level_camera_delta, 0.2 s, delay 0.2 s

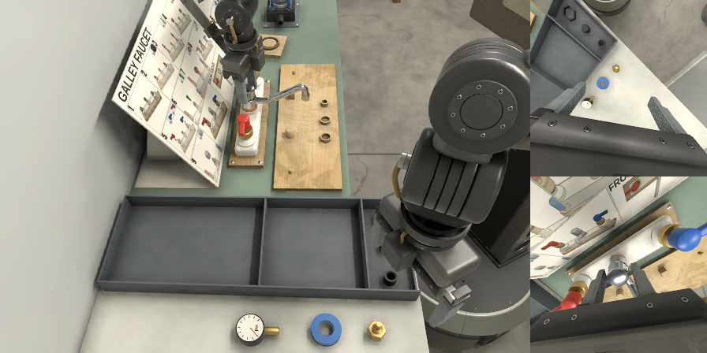R -86 660 778, 0 100 0, 40 0 92, 44. L 147 523 242, 0 100 0, 43 0 -90, 110. Camera 761, -5 78 62, 100 7 0

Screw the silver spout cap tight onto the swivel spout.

R499499499500401500500 L500499500500500500500
